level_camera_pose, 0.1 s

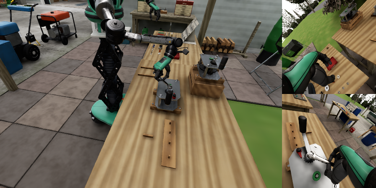R 148 448 696, 15 98 -12, -89 8 -45, 2, tips 18 35 105, 18 59 108, 7 45 63, -11 43 56, -22 42 51. L 138 275 1492, 0 100 0, -92 0 40, 36, tips 15 -22 124, 24 -72 125, 7 -73 125, -10 -40 66, -21 -39 60. Base. Camera 1447, 3 62 78, 100 -5 0
R537612424515598488411508455002t500500500i500500500m500500500r500500500l500500500 L534569623500600500408500540036t500500500i500500500m500500500r500500500l500500500 B500500500

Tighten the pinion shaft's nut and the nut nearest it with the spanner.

R537612425515598488411508455000t501505499i501497498l501500500 L534569623500600500408500540035i500501500m500499500
